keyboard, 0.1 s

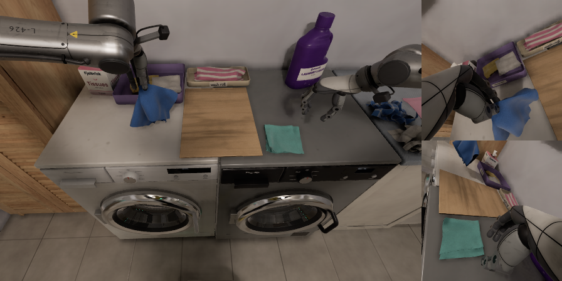R 328 429 485, -4 100 3, -78 -5 62, 39, tips 14 23 134, 25 79 135, 7 79 135, -11 79 131. L -194 338 507, 2 100 -6, 34 -6 -94, 0, tips 18 -45 133, 26 -59 136, 7 -59 136, -11 -53 131. Base. Head 0 49. Camera 547, 0 75 66, 100 0 0

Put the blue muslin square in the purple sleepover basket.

L> a16 s4 e2 l1
